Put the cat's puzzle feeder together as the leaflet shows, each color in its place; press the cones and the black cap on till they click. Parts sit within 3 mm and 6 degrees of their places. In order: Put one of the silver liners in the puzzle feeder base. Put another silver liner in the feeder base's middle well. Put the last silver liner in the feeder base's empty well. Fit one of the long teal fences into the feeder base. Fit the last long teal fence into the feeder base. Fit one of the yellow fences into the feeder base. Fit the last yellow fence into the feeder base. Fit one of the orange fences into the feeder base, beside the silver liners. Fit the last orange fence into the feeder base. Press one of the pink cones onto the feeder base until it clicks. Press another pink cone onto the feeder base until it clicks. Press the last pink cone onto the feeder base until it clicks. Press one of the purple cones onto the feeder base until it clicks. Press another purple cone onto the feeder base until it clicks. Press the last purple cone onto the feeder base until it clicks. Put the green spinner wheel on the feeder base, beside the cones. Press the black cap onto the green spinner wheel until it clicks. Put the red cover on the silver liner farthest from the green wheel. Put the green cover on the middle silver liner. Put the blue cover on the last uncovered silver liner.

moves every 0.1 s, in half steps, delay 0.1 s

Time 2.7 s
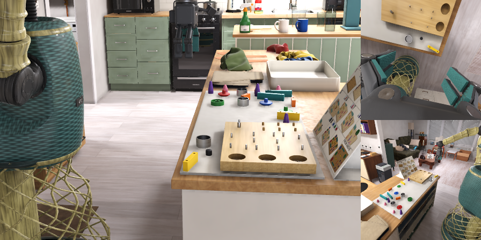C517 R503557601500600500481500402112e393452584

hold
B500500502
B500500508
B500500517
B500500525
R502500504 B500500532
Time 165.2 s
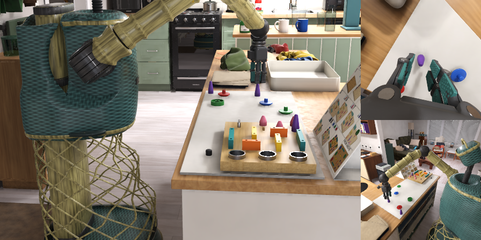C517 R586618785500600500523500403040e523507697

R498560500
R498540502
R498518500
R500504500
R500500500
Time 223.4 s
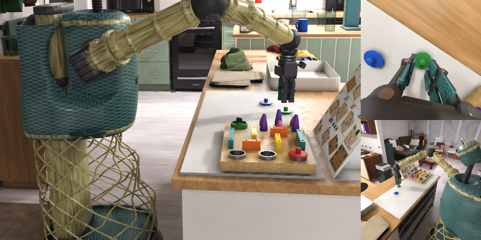C517 R603621714499600500513500401030e521522636

Re498500498
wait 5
R500500500
hold
hold
R500506498
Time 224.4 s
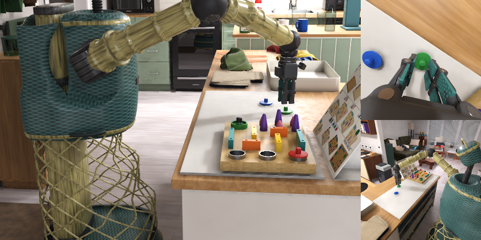C517 R603622714500600500513500401030e521523636

R498514496
R498528496
R498534498
R500526500e508516498
R500514500
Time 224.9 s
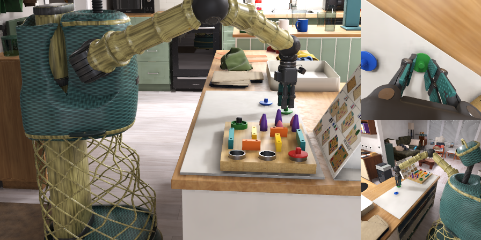C517 R603627713500600500513500401030e522525636

R498506500
hold
hold
R500500500500500500470
R502500500
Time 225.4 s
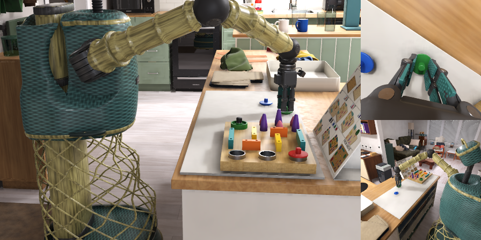C517 R603629713500600500513500401030e523526636

R502500500
hold
hold
hold
hold
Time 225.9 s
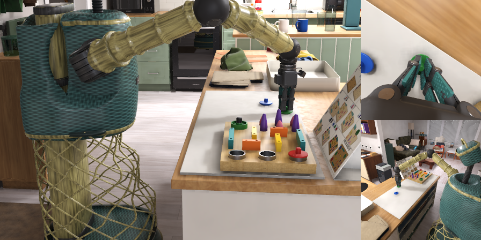C517 R603629713500600500513500401011e523526636

R500494500
R500486500
R500470500
R500462500
R500466500
R500476500e494494496
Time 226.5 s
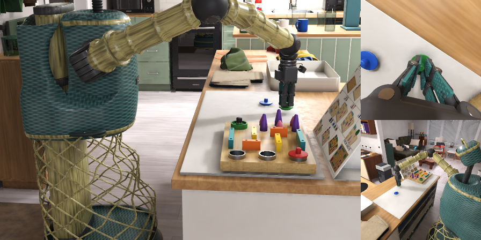C517 R603623713500600500513500401011e521522636

R500488500
hold
R500500500
hold
hold
R498494498
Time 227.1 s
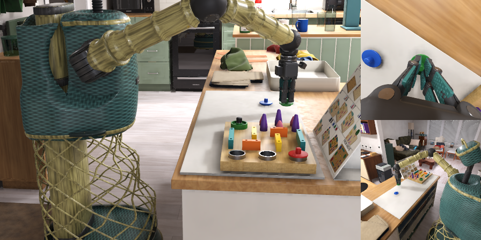C517 R603621712500600500513500401011e521522635

R496484494
R491460480
R486440463e469474467
R481430439e456472448
R476438415e447476436
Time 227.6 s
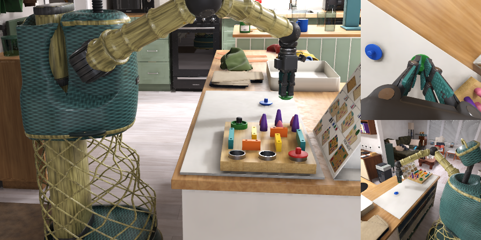C517 R600609704500600500513500401011e514517628

R468456395e437486421
R463474380e434496413
R461488372e430504411
R459494370e428510413
R455498370e423516415
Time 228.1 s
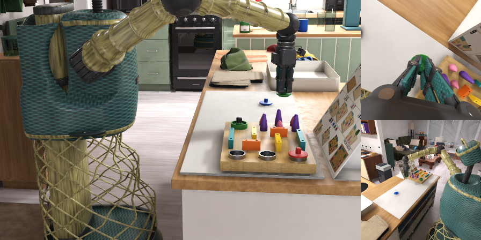C517 R590602672500600501513501401011e495516604

R455496370e419518419
R457500368e421524425
R464502366e423528431
R465502370e427530437
R463498374e426530443
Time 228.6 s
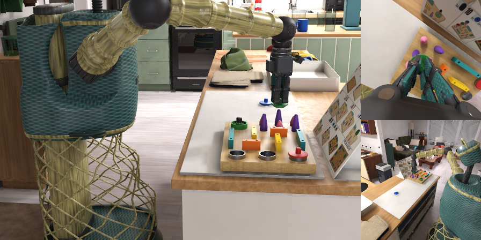C517 R580602636500600501513501401011e473523583

R459500374e426532447
R457502376e426536451
R459504370e428542453
R463502368e434540459
R465502372e441536468
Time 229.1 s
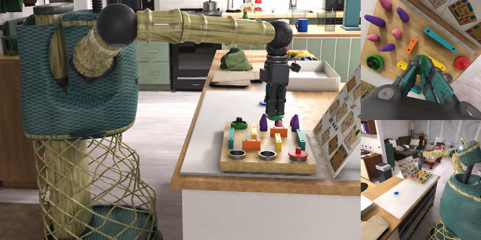C517 R570602604500600501513501401011e456532572

R467504383e447536472
R470510401e457532478
R475520421e467530483
R482534445
R485544467
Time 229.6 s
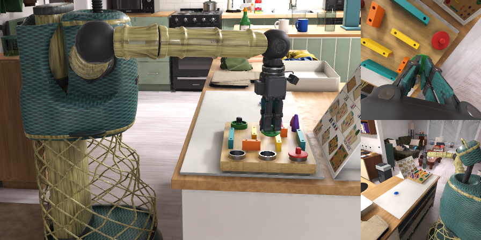C517 R562606577500600501513501401011e443541564

R493544486
R496536494
R498522500
R498510502
hold
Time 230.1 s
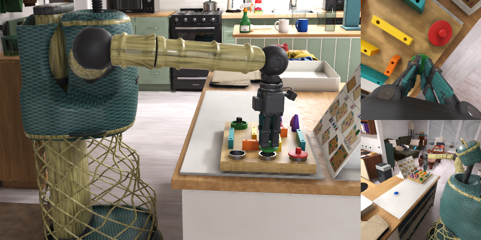C517 R560616573500600500513500401010e441545563

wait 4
R500496502
hold
hold
hold
R498504502
R498508502
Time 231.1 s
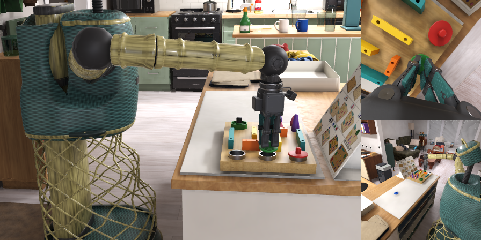C517 R560616573500600500513500401010e441546563

R498512500
R498514500
R498514500
R500512500
R500506502
